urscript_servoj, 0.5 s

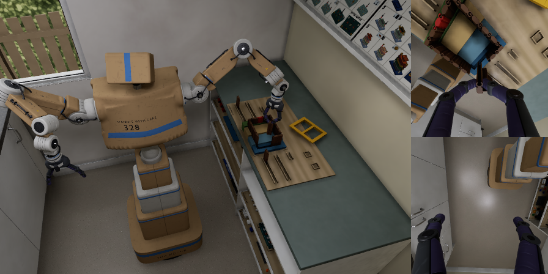R joints -8 133 18 136 -60 32 65, 255 -381 269, 0 0 -100, 0 100 0, 126, tips 0 -74 146, 0 74 147. L joints 14 133 -69 96 -31 43 -51, 114 664 212, 9 -10 -99, 73 68 0, 3, tips 0 10 145, 0 -10 145. Torso joints 583. Base. Camera 1207 -2 1390, -66 18 -72, 27 96 -1
servoj([-0.1416, 2.3164, 0.3056, 2.3718, -1.0446, 0.5510, 1.1292]) # right
rq_move(0) # right
set_thumb([0.000, -0.074, 0.146]) # right
set_index([0.000, 0.074, 0.147]) # right
servoj([0.2485, 2.3203, -1.1970, 1.6780, -0.5453, 0.7444, -0.8879]) # left
rq_move(249) # left
set_thumb([0.000, 0.010, 0.145]) # left
set_index([0.000, -0.010, 0.145]) # left
set_torso([0.583])
set_base([0.000, 0.000, 0.0000])

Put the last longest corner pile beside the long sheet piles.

servoj([0.3980, 2.3582, -1.2229, 1.8239, -0.6102, 0.6206, -0.5439]) # left
rq_move(255) # left
set_thumb([0.000, -0.008, 0.136]) # left
set_index([0.000, 0.018, 0.129]) # left
set_base([0.000, 0.000, 0.0001])
